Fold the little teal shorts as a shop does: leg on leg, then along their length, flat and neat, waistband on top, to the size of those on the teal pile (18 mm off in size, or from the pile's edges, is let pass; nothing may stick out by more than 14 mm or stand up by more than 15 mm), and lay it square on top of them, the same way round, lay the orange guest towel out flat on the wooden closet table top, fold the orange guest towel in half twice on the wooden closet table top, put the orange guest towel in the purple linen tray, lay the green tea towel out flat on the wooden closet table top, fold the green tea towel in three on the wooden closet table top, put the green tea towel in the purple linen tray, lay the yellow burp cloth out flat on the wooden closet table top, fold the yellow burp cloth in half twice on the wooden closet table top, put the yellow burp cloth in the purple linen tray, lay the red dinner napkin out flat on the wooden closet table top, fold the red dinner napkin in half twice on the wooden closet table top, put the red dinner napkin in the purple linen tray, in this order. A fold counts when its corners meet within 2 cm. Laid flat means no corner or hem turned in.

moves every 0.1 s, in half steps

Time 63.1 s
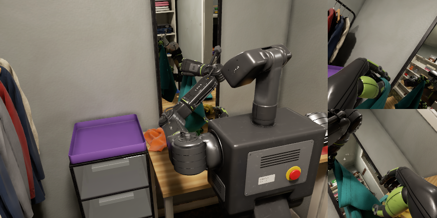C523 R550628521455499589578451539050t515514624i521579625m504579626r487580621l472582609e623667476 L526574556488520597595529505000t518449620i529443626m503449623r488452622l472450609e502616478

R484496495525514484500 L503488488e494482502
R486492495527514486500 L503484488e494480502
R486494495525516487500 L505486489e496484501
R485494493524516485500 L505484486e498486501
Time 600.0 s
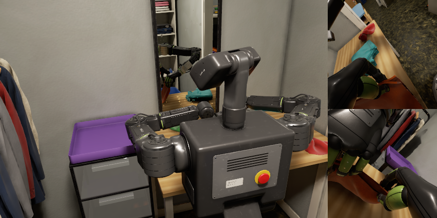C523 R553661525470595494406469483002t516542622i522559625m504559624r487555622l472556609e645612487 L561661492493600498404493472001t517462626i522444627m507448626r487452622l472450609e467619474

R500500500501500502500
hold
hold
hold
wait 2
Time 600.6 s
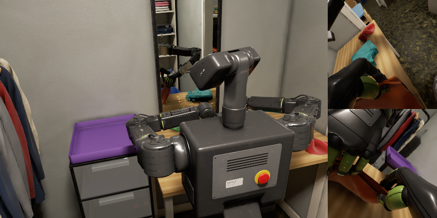C523 R554661525469595494407469482002t516542622i522559625m504559624r487555622l472556609e646613486 L562661492494600498404493472001t517462626i522444627m507448626r487452622l472450609e467619474

R489498498 L488498494
R476500495500502497500 L476500491502500499500
R464502492 L462504488502500496500
R455502489502500496500 L453506487502500493500
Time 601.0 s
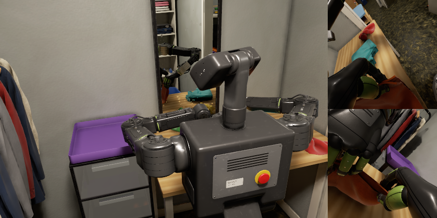C523 R549662524471595494406470483002t516542622i522559625m504559624r487555622l472556609e643612488 L556662491495600499404495471001t517462626i522444627m507448626r487452622l472450609e463620472

R450504489501500494500 L452506485501500492500
R452504488501500494500e467488522 L454506484503500490500e443510470
R453506490502500493500 L452506485505500489500
R452506488502500493500 L451508484503500488500
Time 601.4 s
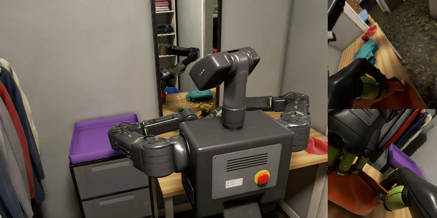C523 R539664522475597495405475482002t516542622i522559625m504559624r487555622l472556609e637611492 L547664489503600501404503471001t517462626i522444627m507448626r487452622l472450609e450623465

R452510488502500493500 L451510484503500488500
R452512488504500492500t501510496 L452512485503500488500
R455514489502500489500 L453516487505500484500
R455516489503502488500 L453520487506500481500
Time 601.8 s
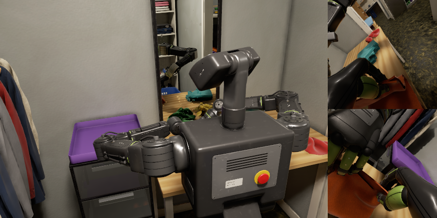C523 R529667520482598496403482482002t516542622i522559625m504559624r487555622l472556609e628609497 L537667487514599505405515472001t517462626i522444627m507448627r487452622l472450609e438628454

R456522490503502488500e445482520 L455524489506500481500
R460526492503500488500e444484519 L457528489505500479500
R465528493503500488500 L462532488506500478500m498512493
R469532491503500488500 L467534489506500481500
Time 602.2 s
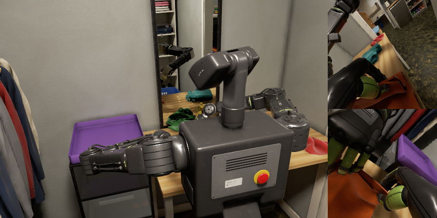C523 R521674518492600498402492482002t516541622i522559625m504559624r487555622l472556609e617606500 L529674485529595509409530473001t517462626i522444627m506447627r487452622l472450609e428632440

R475522493503500490500 L475526493505500484500
R484520495502500493500 L482522496503500488500
R493510498i499491498 L490512497
hold
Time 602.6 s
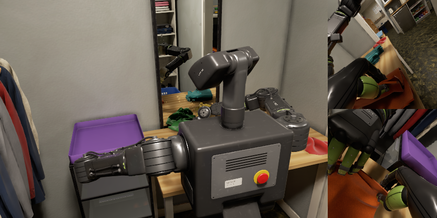C523 R518677517496600499402496482002t516541622i521559625m504559624r487555622l472556609e611606502 L525678484536593511411537474001t516461625i522443627m506447627r487452622l472450609e425635432

R503498498500500500500
R502498499i499491497m500496499r500499500
Rt501511496l500499500
R502498499 L503496498
R509494499t501512496r500499500 L509490496500500503500
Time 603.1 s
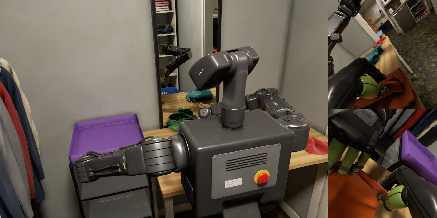C523 R518677517496600499402496482002t516541623i521558625m504558624r487554622l472555609e610606502 L525677484536593510411537474001t516461625i522443627m506447627r487452622l472450609e425635432

R517488500500500503500 L518484494499500506500
R527480500499500506500 L529476496497502510500
R537478503500500507500i499490497m501496499 L538470497497502512500
R541478505499500508500 L543470498498500514500
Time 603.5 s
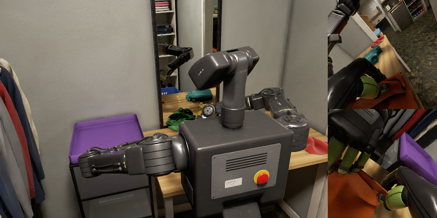C523 R523674518493600499402493482002t516541623i521558625m504558625r487553622l472555609e617606500 L530673484530595508409531474001t516462625i522444627m506447627r487452622l472450609e428633439

R541480505498500507500r500499500l500499500 L544474500498500514500
R541482505499500508500t501513495 L544476500496502515500
R541486505500500510500m500496498 L544478503496500515500e543482563
R543488508498500511500e546512481 L545480504496500515500
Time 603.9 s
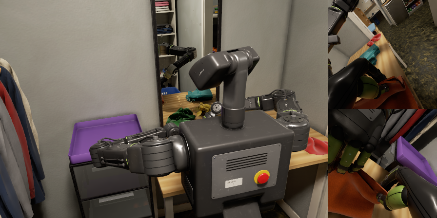C523 R531671519487599498403487482002t516541623i521558626m504557625r487552622l472554609e627608497 L539669485520598506406520474001t516462626i522444627m505447627r487452622l472450609e436631451

R544488513498500511500e543512481 L548482505496500515500
R544490513498500511500e542514479 L550488508498500514500
R547498510499500508500e541518478 L551498509497500512500
R551500512499500508500e536514478 L553500508498500511500
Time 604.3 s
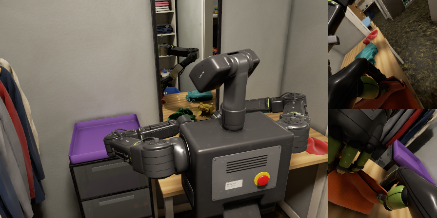C523 R540669521479598496404479482002t516541623i521558626m504557625r487552622l472554609e636611493 L549667488509600502404510473001t516462626i522444627m505447627r487452622l472450609e448628463

R548504512e530514480 L549504506497500510500
R528506507 L528504502
R503504500500500497500 L504502495502500499500
R476502495501500494500 L473500487504500492500
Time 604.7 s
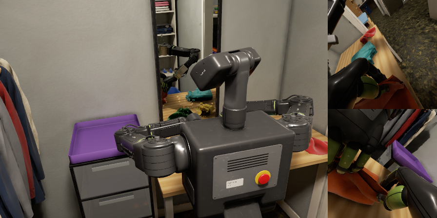C523 R547671522478597495404477482002t516541623i521558626m504557625r487552622l473554609e640613490 L555669489505600501404505473001t516462626i522444627m505447626r487452622l472450609e455627467

R456502490504500492500 L454500484505500486500
R447504489503500490500 L445504483504500485500
R450504489502502489500 L448506483504500485500
R454510491503502488500e451480524 L454512484504500485500
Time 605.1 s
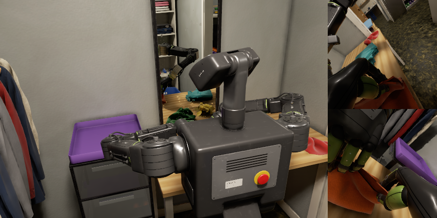C523 R537672520484599496403484482002t516541623i521558626m504557625r487552622l473554609e632611495 L545670487515599504405516474001t516462626i522444627m505447627r487452622l472450609e442631457

R457512492503500488500e448480523 L457518485505500484500
R460516492503500488500 L458524486505500484500
R461524491505500486500 L461528487505500484500
R464522494505500486500 L465526489505500484500
